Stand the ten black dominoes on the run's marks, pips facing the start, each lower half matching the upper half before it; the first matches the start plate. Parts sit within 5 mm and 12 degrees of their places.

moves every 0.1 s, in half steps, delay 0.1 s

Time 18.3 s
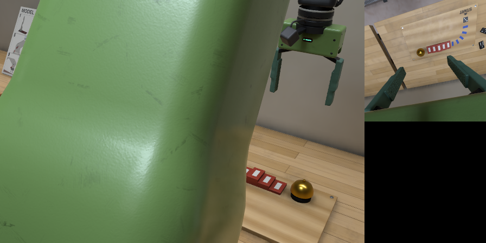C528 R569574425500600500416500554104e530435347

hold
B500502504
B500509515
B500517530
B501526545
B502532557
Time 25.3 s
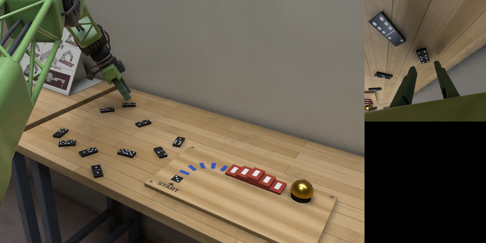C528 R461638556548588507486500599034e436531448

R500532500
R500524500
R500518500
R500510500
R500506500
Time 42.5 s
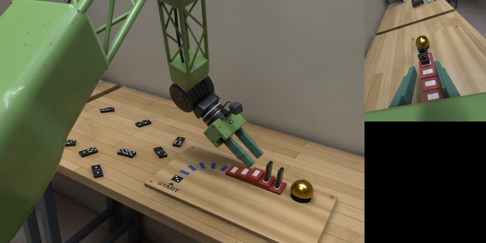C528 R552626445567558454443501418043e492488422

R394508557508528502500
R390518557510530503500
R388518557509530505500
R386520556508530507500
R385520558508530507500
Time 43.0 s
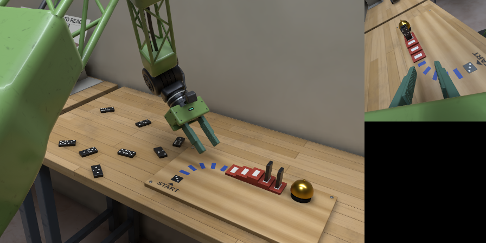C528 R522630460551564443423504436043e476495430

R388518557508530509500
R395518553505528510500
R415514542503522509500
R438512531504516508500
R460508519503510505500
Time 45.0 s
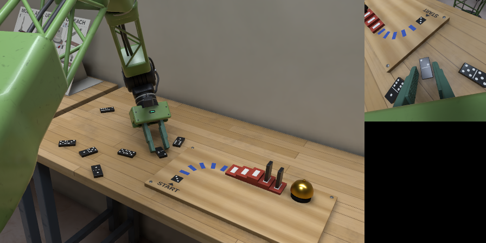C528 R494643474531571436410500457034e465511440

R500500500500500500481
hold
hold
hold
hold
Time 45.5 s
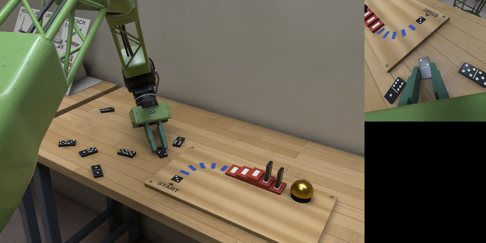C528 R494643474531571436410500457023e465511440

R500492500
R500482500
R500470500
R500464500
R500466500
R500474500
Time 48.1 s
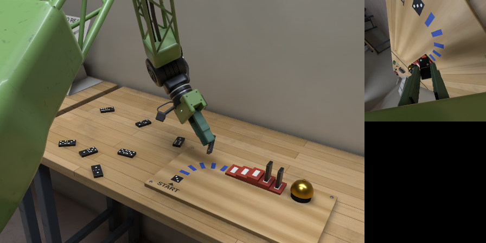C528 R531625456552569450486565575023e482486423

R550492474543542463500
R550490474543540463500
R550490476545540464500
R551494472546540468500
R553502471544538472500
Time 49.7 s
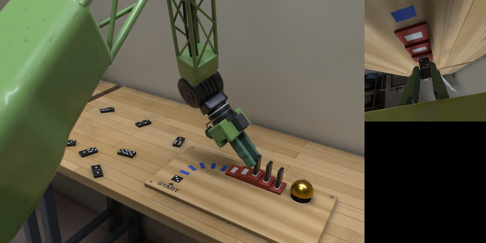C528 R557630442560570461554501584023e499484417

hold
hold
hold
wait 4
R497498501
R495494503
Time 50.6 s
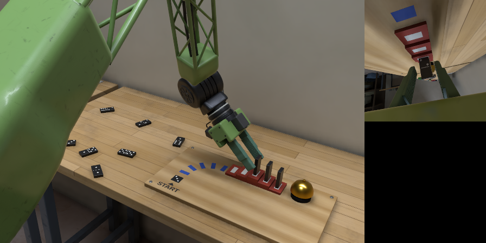C528 R557630442560570461554501584043e499483417

R484482510
R473472521500498500500
R451470541501490504500
R431478564500480508500
R417492583500470513500
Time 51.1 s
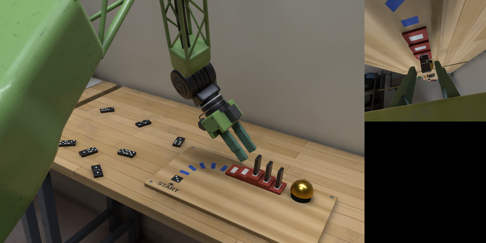C528 R549624449560571464550501587043e490479417

R410508593499462516500
R409518595498458518500
R409520597501456517500
R409520597502454515500
R408518599502454515500
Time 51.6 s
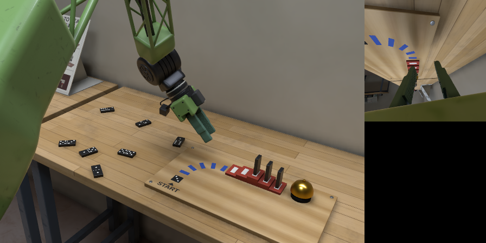C528 R525627474559580486515507599043e473480422

R406520598502454515500
R407518596502452513500
R405518596503452511500
R405518596503452509500
R407518594504452508500
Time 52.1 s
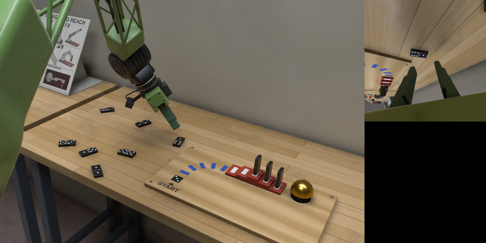C528 R499632500550586510471506596043e459484427

R410514587504454508500
R425512571505462506500
R443508553505472504500
R464506535503482503500
R479504521501488503500
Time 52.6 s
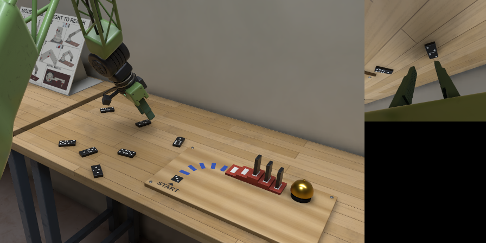C528 R480635519540587528441501581043e451489430

R489502509
R494500505502498501500
hold
hold
hold
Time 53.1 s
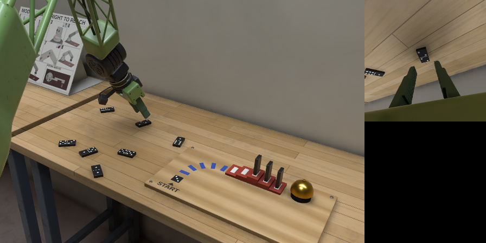C528 R477635521538587530438500578043e450489430

hold
R502514501500500500491
R503528499
R501536498
R500532500
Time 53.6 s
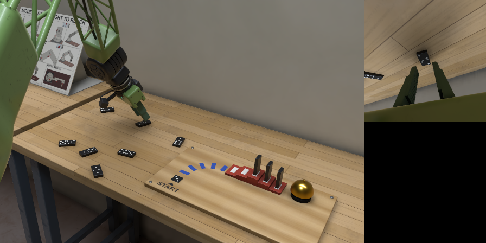C528 R478640521538587530438500578034e451492432

R500526500
R500518500
R500508500
R499506502
hold
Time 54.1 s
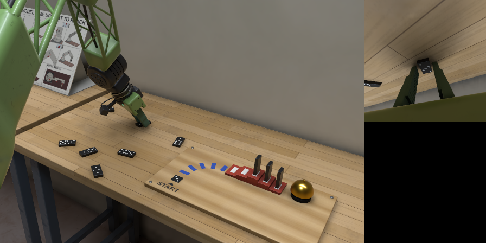C528 R478644521538587530438500578034e451495434

R498500499500498500481
hold
hold
hold
R502496501
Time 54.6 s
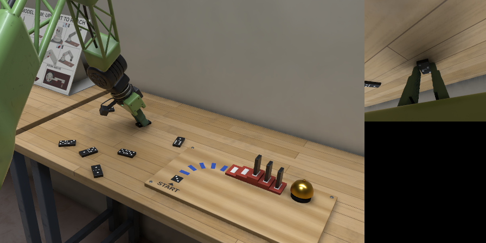C528 R478644521538587530437500578024e451495434

R502488501
R500476500
R498464499
R500464500
R500472500
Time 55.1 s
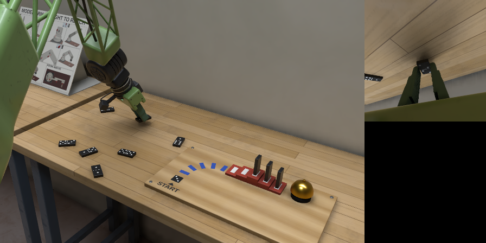C528 R478637521538587531437500578023e451490431

R500484500
hold
hold
hold
hold
R506498495498498499500
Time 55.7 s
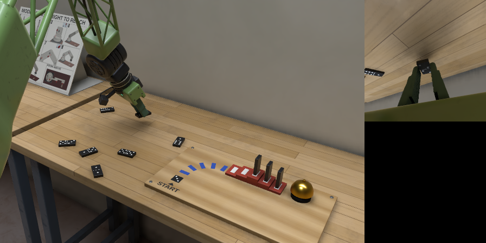C528 R478635521538587530437500578023e451489430

R514496488493494496500
R532492470481484486500
R551490451468472475500
R569486434457464470500
R578482424450460467500
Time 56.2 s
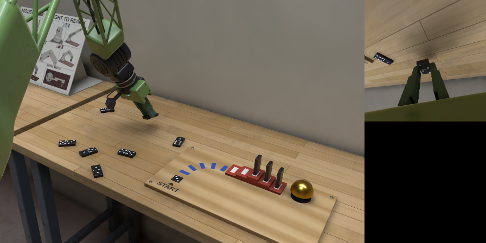C528 R488633511547586520426526561023e454486428

R582480419443458469500
R581482416439458473500
R580482418436460476500
R580480418435460480500
R578482418431462485500
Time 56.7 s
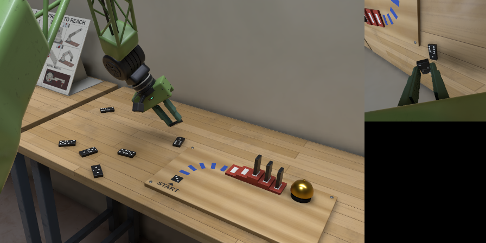C528 R510628489563578496422563504023e462484426

R579482416430464488500
R579488416427466492500
R576488417426468496500
R575490417424470501500
R575492417425472506500
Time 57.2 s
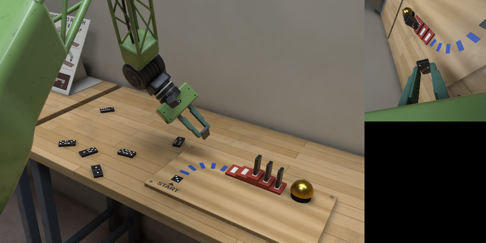C528 R530624467572563470434547441023e473486426

R575496415424474508500
R574500418427476511500
R568512431445484508500
R558522449467492504500
R537530470484496503500
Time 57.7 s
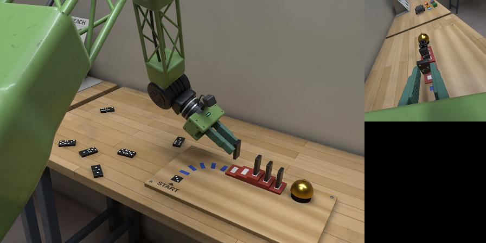C528 R548626448574548453446502416023e487493427

R520528483
R509520492
R504514499
R500508500
hold
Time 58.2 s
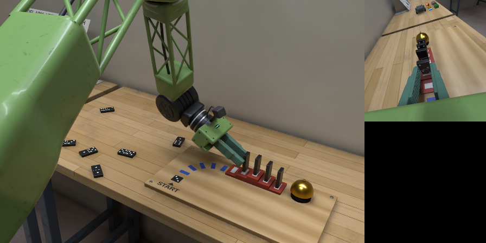C528 R551631446574547452446500416023e490496428

hold
hold
R500500500500500500519
hold
hold
hold
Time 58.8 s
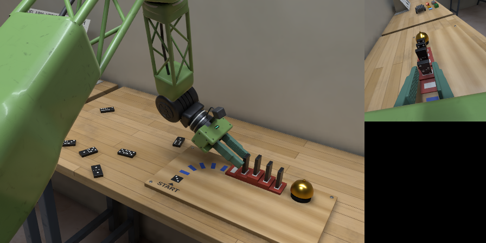C528 R551631446574547453446500416042e490496428

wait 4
R497498501
R492496506
R479488512
R465480525
R442478545498502508500
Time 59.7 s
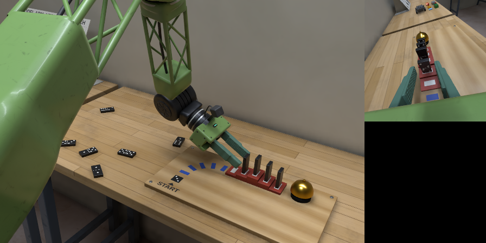C528 R548629448574547453446500416043e486495428

R421482565496506520500
R408492580495506530500
R403500587494506538500
R402508591497504543500
R400510592498500546500
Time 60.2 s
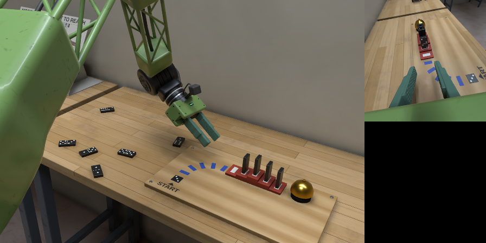C528 R525626467559561447445483418043e474496432

R398510591500496548500
R399510594503494551500
R400510592505492552500
R400512592507488552500
R397516593508484553500
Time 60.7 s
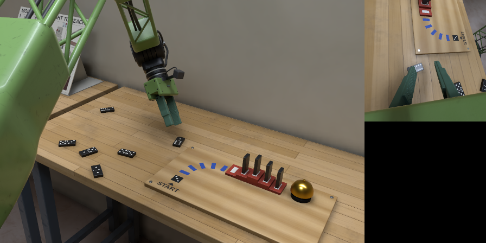C528 R498629492529582450462462416043e467503436

R397514593512482554500
R397516593514480555500
R398516591518480556500
R398516591520478555500
R399514594523476553500
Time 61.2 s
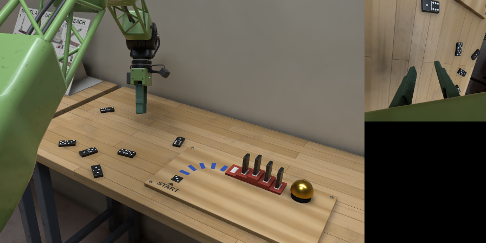C528 R470632517493593463498463407043e463516442

R399516594528474551500
R403512589531474549500
R418506573527480542500
R438506556521486532500
R461500538517490520500
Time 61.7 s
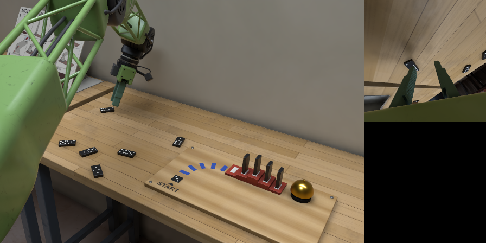C528 R445635539461590479530490405043e460532447

R478500522511494512500
R490502512506498508500
hold
R499500502
hold
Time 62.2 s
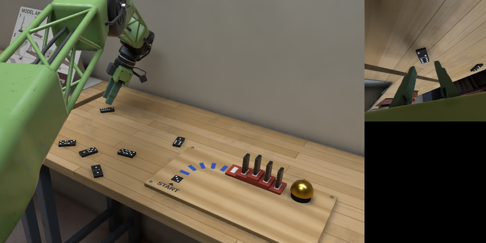C528 R441635543455588483534500406043e460534448

hold
hold
R500514500502500501491
R500526500
R501534498
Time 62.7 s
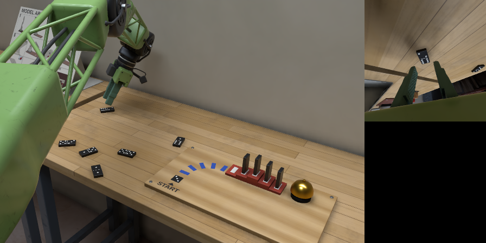C528 R441638544454588484534500406034e460536448

R501532498
R500526500
R499518502
R500508500
R500504500
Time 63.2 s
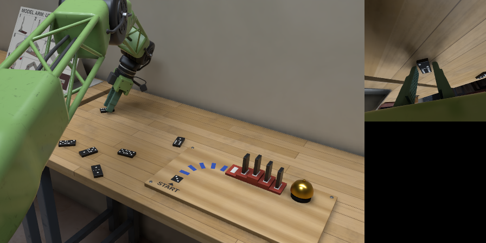C528 R441644543454588484534500406034e460539449

hold
R500502500500500500481
hold
hold
hold
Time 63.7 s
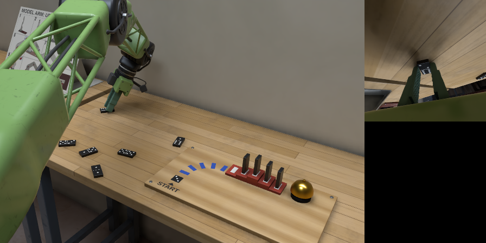C528 R441644543454588484534501406024e460540449

R500498500
R500490500
R500480500
R500468500
R500462500
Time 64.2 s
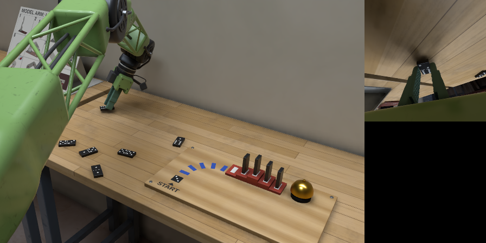C528 R441640543454588484534501406023e460537449

R500466500
R500476500
R500488500
hold
hold
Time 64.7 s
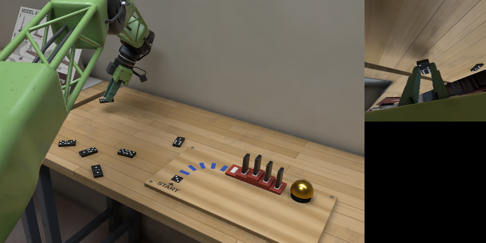C528 R441635543454588484534500406023e460533448

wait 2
B499497505
B495490518
B490483531
B489481535
B492486525
